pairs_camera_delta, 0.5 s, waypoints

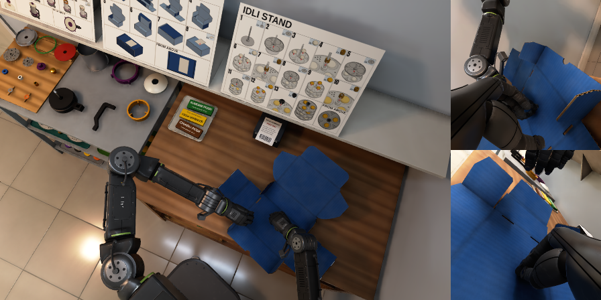R 187 291 1291, -10 22 97, -58 -80 12, 0, tips 10 41 102, 16 38 104, 3 40 103, -11 42 102, -23 44 92. L 59 242 1204, 28 5 96, -75 -61 25, 40, tips 13 -12 104, 17 -65 105, 3 -65 105, -11 -65 102, -23 -67 92. Base. Camera 2122, 0 -36 -93

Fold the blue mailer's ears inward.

R: position x=+1 y=+4 z=+10 rotation rx=-0.5 ry=+0.2 rz=+0.0 thumb thumb_x=+4 thumb_y=+14 thumb_z=-7 index index_x=+1 index_y=-9 index_z=-4 middle middle_x=+1 middle_y=-4 middle_z=-1 ring ring_x=+0 ring_y=+0 ring_z=+0 little little_x=+0 little_y=+0 little_z=+0 | L: position x=-21 y=+22 z=-6 rotation rx=+0.2 ry=+0.3 rz=-0.1 grip=+1 thumb thumb_x=+0 thumb_y=+0 thumb_z=+0 index index_x=+0 index_y=+0 index_z=+0 middle middle_x=+0 middle_y=+0 middle_z=+0 ring ring_x=+0 ring_y=-1 ring_z=+0 little little_x=+0 little_y=-1 little_z=+0
